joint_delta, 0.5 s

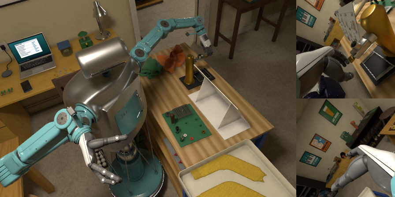R joints 31 103 25 137 -114 77 -12, 408 -357 641, 93 37 0, 35 -89 -29, 96, tips 15 -12 123, 21 106 124, 4 106 125. L joints 66 97 -88 43 152 -70 -108, 269 746 199, 12 17 -98, -82 58 0, 30, tips 15 -24 124, 24 -69 125, 7 -69 126. Torso joints 370. Base. Camera 695 -556 1223, -42 54 -73, 85 51 -11

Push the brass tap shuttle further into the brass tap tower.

R501499500500500501499500 L496490510483486468523500t500500499i500500500m500500500 B500500500
